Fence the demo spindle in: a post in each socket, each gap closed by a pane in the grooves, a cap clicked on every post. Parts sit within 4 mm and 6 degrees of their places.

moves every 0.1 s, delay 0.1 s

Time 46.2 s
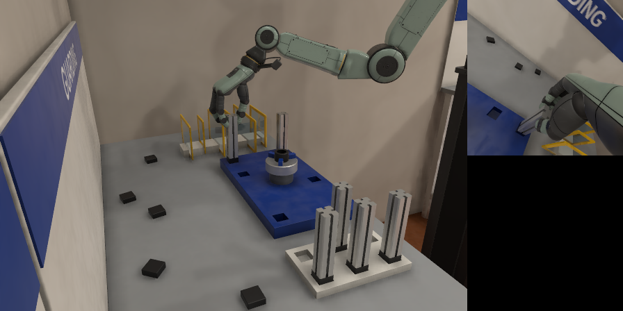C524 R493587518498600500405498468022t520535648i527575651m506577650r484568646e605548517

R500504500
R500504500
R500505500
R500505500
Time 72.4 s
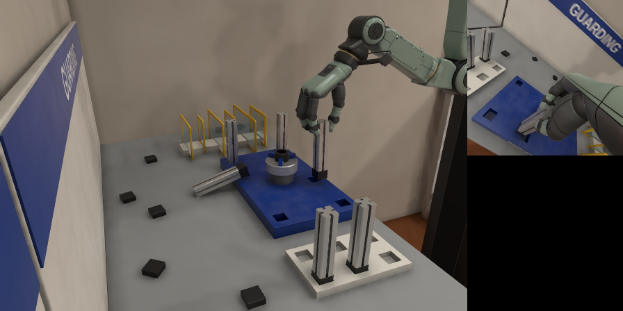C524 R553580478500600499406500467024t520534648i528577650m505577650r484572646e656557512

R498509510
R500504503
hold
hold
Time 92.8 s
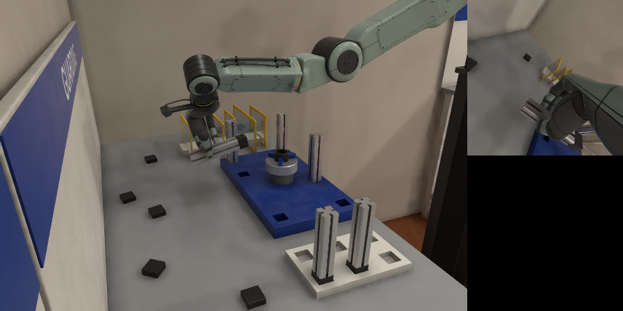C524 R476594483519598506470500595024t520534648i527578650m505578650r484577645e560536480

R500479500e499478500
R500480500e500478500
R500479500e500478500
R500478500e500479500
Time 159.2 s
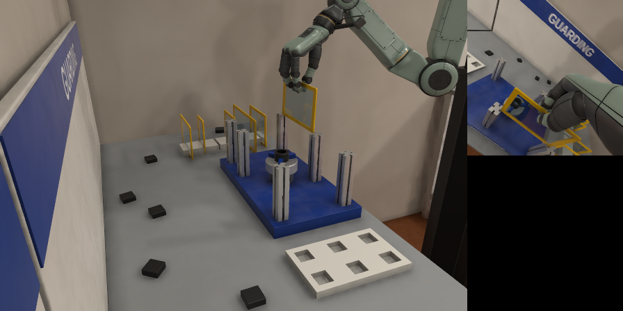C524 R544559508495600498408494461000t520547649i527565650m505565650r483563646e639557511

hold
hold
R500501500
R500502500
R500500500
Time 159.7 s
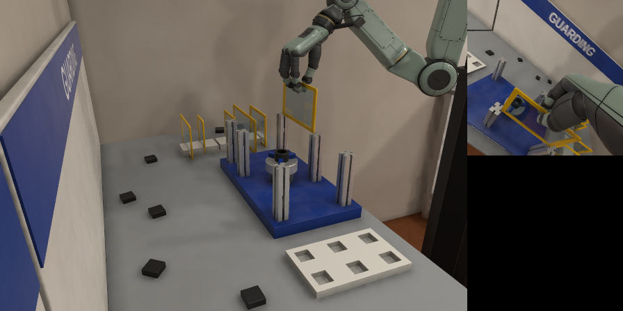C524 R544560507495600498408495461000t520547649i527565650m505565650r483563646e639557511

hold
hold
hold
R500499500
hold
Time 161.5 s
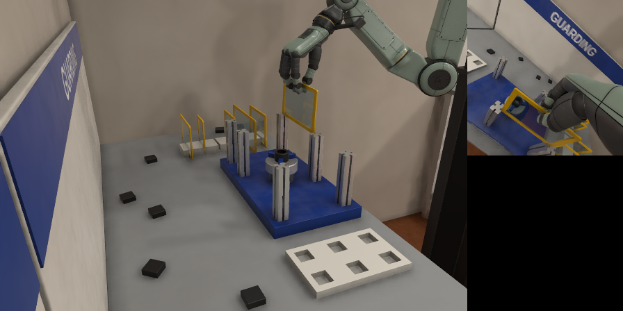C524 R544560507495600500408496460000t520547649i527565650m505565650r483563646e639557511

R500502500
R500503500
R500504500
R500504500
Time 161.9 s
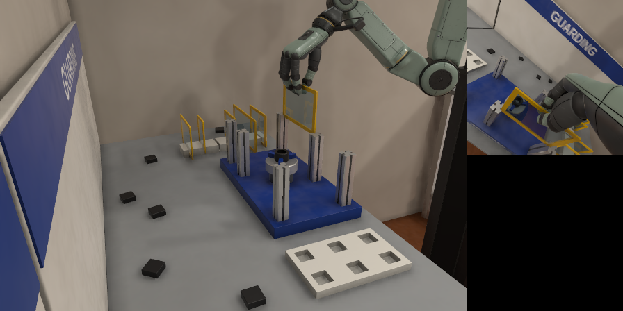C524 R544562507495600500408495460000t520547649i527565650m505565650r483563646e640557511

hold
hold
hold
R500501500
R501503500
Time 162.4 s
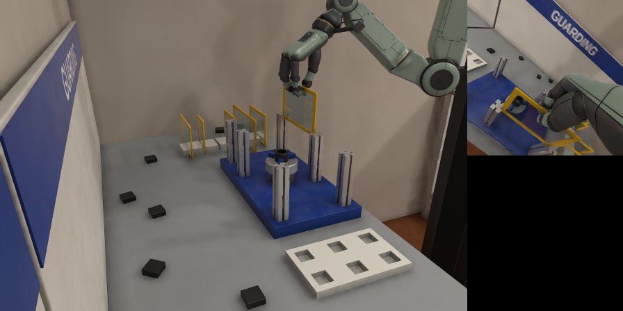C524 R544562507495600500408496460000t520547649i527565650m505565650r483563646e640557511

R501505500
R500505500
R500505500t499512496i500491497r501497499
R500505500
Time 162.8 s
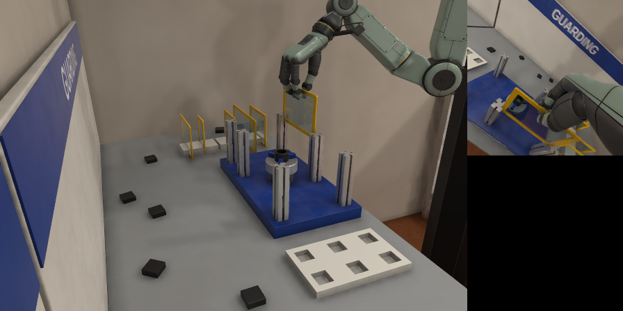C524 R544564507495600499408496460000t520547649i527565650m505565650r483563646e641557511

R500505500
R500505500
R500505499
R500505500
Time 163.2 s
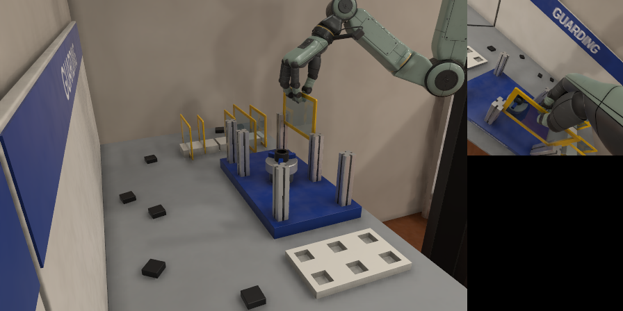C524 R544567507495600500408496460000t520547649i528565650m505565650r484563646e643557510

R500506500
R500506500
R501506500
R501505500
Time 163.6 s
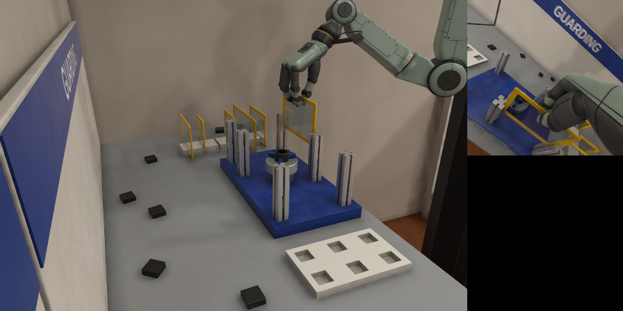C524 R544570507495600500408496460000t520547649i528565650m505565650r484563646e645557510

R500505500
R500505500
R500505500
R500505500
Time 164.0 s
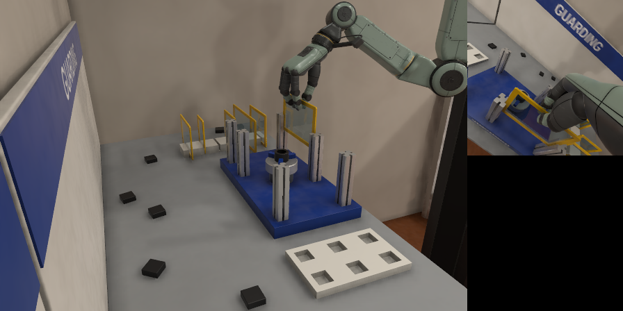C524 R544573507495600499408496460000t520547649i528565650m505565650r484563646e646557510

R500505500
R500505500
R500505500
R500505500
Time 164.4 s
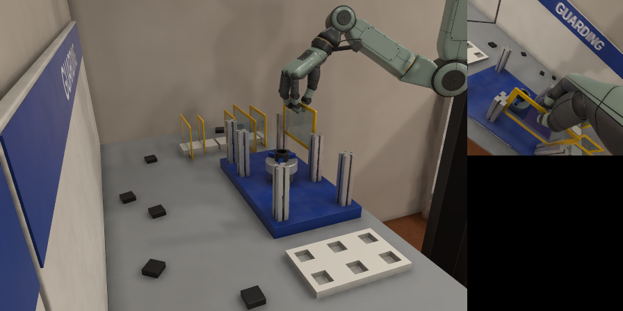C524 R544575507495600500408496460000t520547649i528565650m505565650r484563646e648557509

R500505500
R500505500
R500505500
R500505500
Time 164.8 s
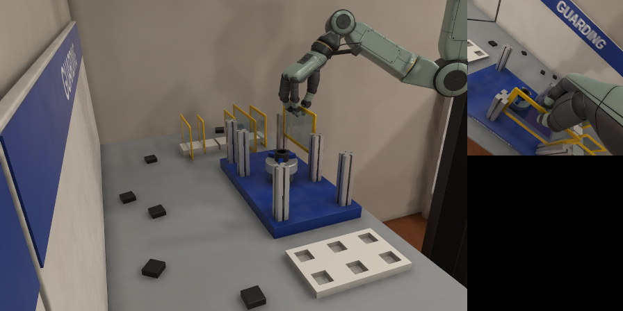C524 R544577507495600500408496460000t520547649i528565650m505565650r484563646e649557509

R500505500
R500505500
R501505500
R501505500
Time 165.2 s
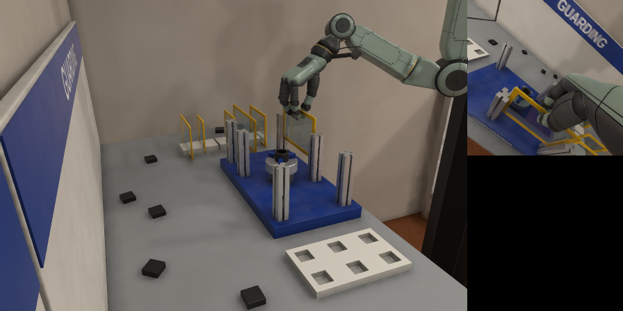C524 R544580507495600499408496460000t520547649i528565650m505565650r484563646e650557509

R500505499
R500505499
R500505500
R500505501
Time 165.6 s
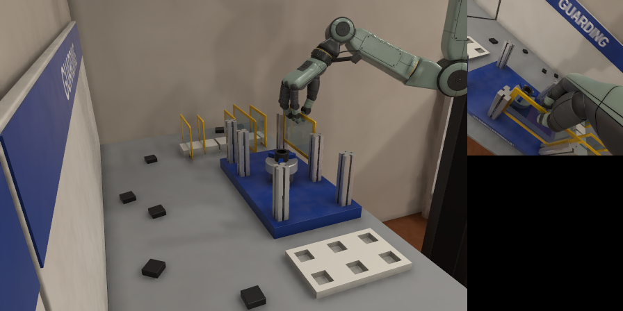C524 R544582507495600500408496460000t520547649i528565650m505565650r484563646e651557509

R500505501
R500505500
R500505500
R500505500
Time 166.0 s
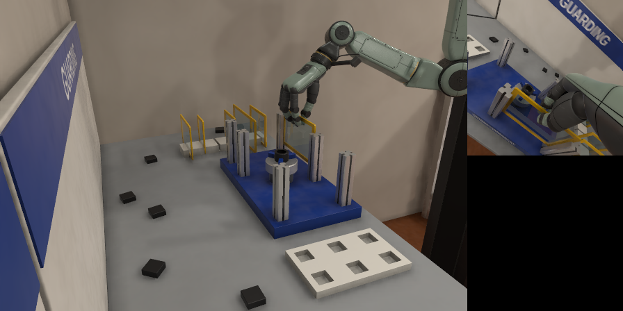C524 R544585507495600500408496460000t520547649i528565650m505565650r484563646e652557509

R500505500
R500505500
R500505500
R500505500
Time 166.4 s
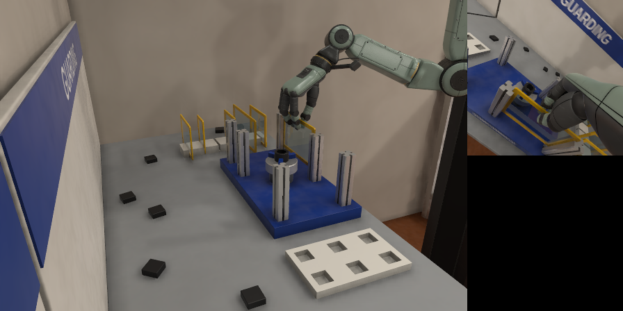C524 R544587507495600500408496460000t520547649i528565650m505565650r484563646e653557508

R500505500
R500505500
R500506500
R500506500
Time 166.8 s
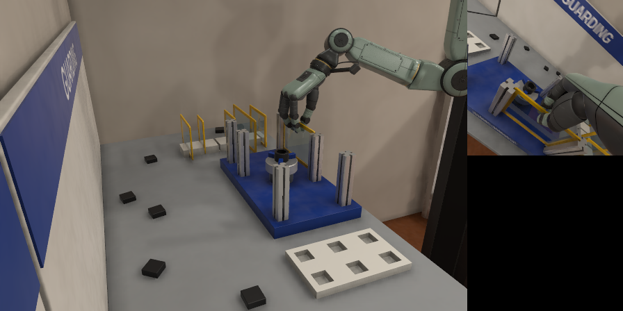C524 R543590507495600500408496460000t520547649i528565650m505565650r484563646e653557508

R500505500
R500505500
R500505500
R500505500
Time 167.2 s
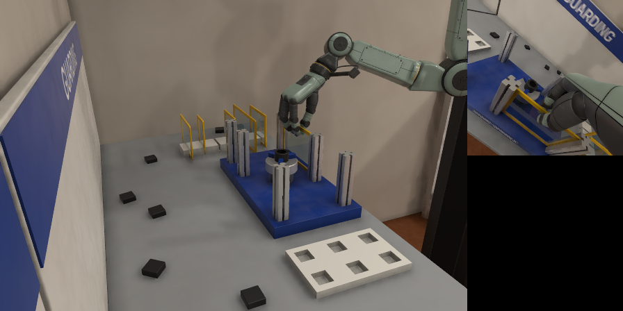C524 R543593507495600499408496460000t520547649i528565650m505565650r484563646e654557508

R500505500
R500505500
R501505500
R500499500
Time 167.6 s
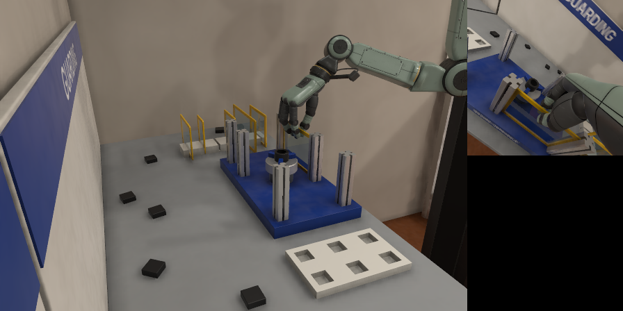C524 R543594507495600499408495460000t520547649i528565650m505565650r484563646e654557508

hold
hold
hold
Rt500512496i499490496
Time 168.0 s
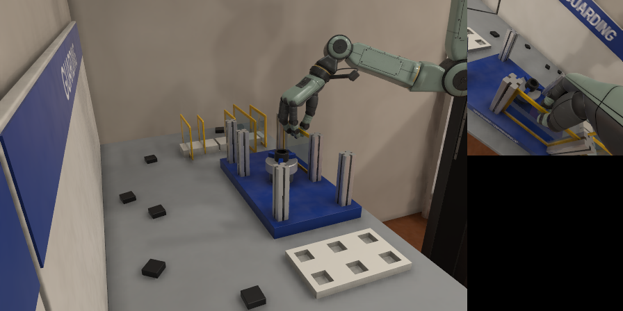C524 R543594507495600500408496460000t520547649i528565650m505565650r484563646e654557508

hold
R500500500
hold
R501501500
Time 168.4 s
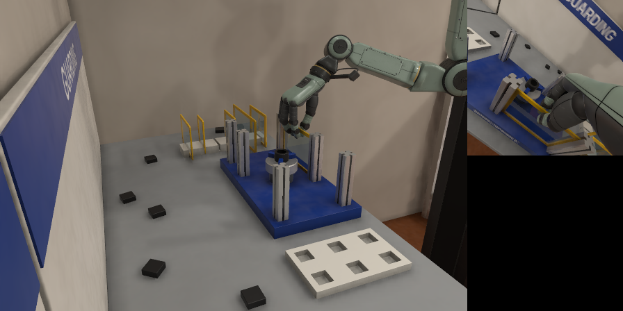C524 R543594507495600500408495460000t520547649i528565650m505565650r484563646e654557508

R501502500
hold
R500503500
R500504500
hold
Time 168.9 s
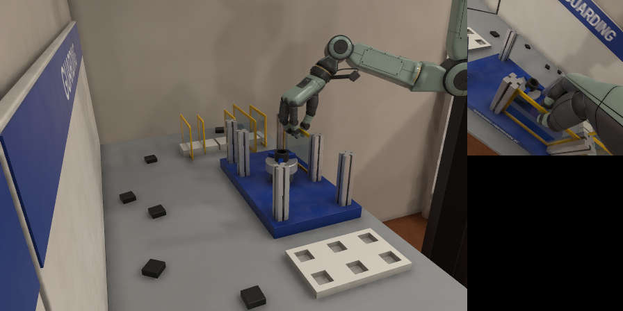C524 R544594507495600500408495460000t520547649i528565650m505565650r484563646e654557508

hold
hold
hold
hold
R500500500500500500500
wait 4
R500500500
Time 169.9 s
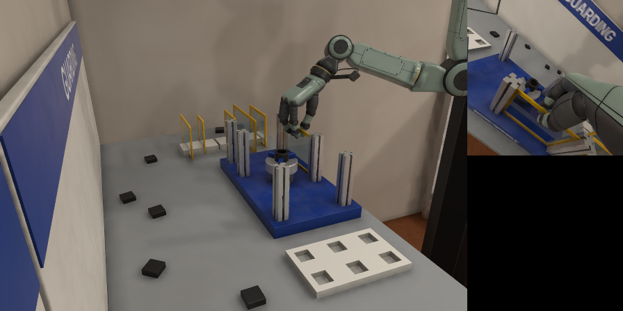C524 R544594507495600500408495460000t520547649i528565650m505565650r484563646e654557508

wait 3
Rt500508498i499493498r500498499
Rt500502499i500498499r500499500
Rt500499500i500501500m500501500r500501500
hold
Ri500501500m500502500r500502500
Rt500499500i500501500m500502500
Rt500497500i500503500m500504500r500504500
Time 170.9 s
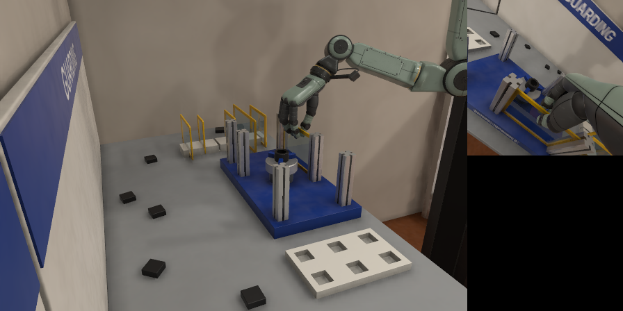C524 R544594507495600500408495460003t520545649i528567651m505566650r484564646e654557508

Rt500492499i500508499m500507500r500509500
Rt500491499i500510499m500509500r500508499
Rt500491500i499509500m500509500r500509499
Rr500508500
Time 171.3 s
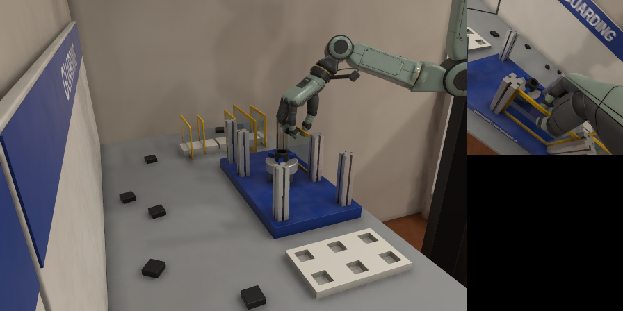C524 R544594507495600500408495460019t520537648i528575649m505575650r484573645e654557508

hold
hold
hold
hold
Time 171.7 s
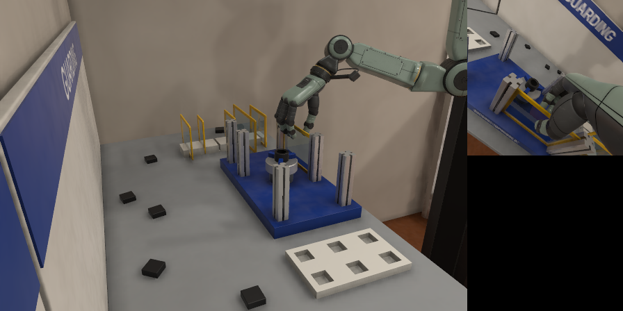C524 R544594507495600500408495460027t520533649i527579650m505579650r484580646e654557508

hold
R500498500
R501496500
R501490500500500499500
R500484501
R499481501
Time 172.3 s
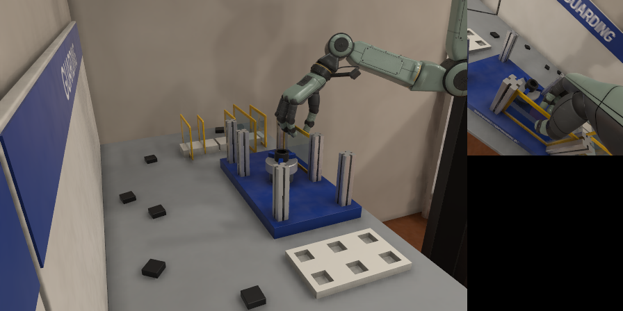C524 R544591507495600500408495460027t520533649i527579650m505579650r484580646e654557508

R500482500
R500486500
R500490500
R500494500
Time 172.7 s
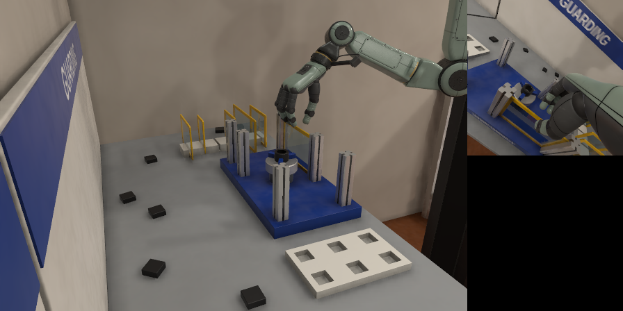C524 R544583508496600500408496460027t520533649i527579650m505579650r484580646e651557509

hold
hold
hold
R499494502
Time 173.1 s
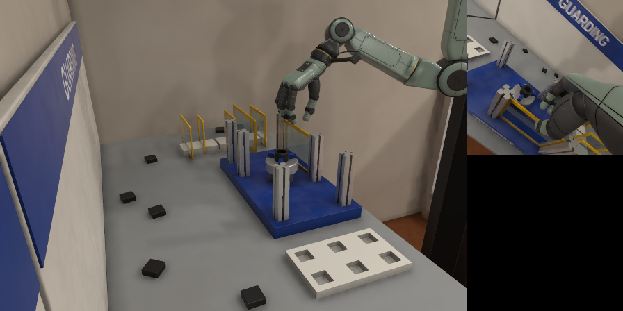C524 R544582508496600500408496460027t520533649i527579650m505579650r484580646e651557509

R497488506
R493481512
R488478519
R482484528500501500500
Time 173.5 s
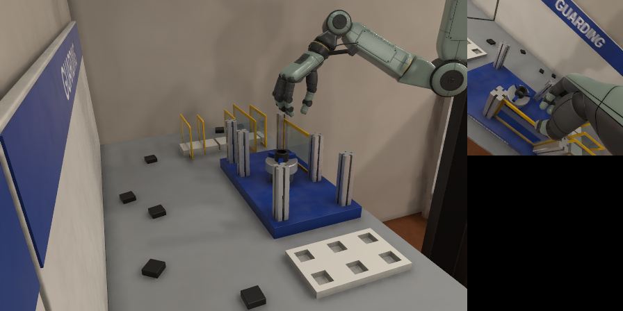C524 R541575513495600499408495460027t520533649i527579650m505579650r484580646e643557510

R479494534501501499500
R477498537501501498500
R477499539500502499500
R477499538500502499500
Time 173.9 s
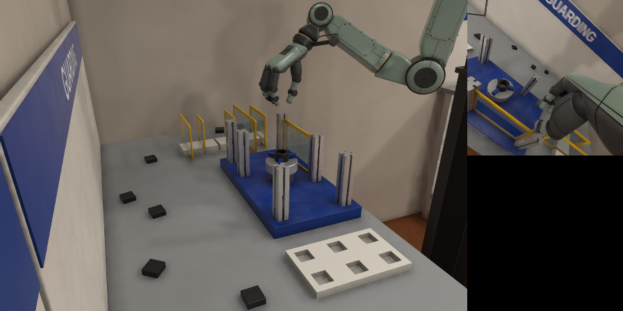C524 R531573529497600499407497462027t520533649i527579650m505579650r484580646e630555517

R478500537
R477500538501502499500
R477499539
R476499539501501500500
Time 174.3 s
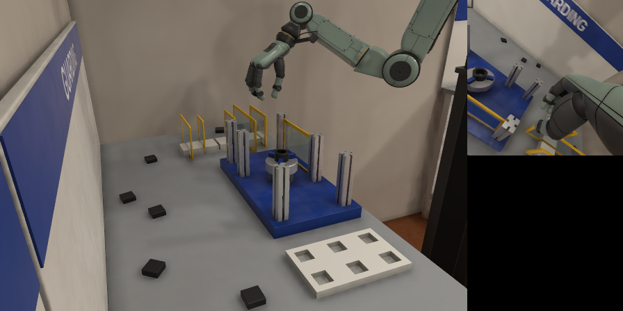C524 R521573546499600500407499464027t520533649i527579650m505579650r484580646e617551525

R475501540501502500500
R476502540501502499500
R478505537
R481514532501501500500
